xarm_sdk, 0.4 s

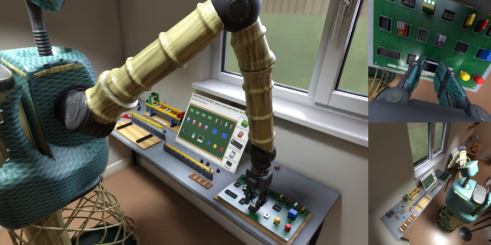R 467 -615 798, 2 0 -100, -2 -100 0, 31. Base. Camera -218 -926 1515, 62 63 -47, 71 -71 -1
arm.set_servo_cartesian([467.2, -615.4, 798.4, 180.0, -1.0, -1.4])
arm.set_gripper_position(236)
base.move(0.0, 0.0, 0.0)

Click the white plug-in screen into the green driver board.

arm.set_servo_cartesian([467.8, -614.3, 784.8, 180.0, -1.0, -1.4])
arm.set_gripper_position(2)
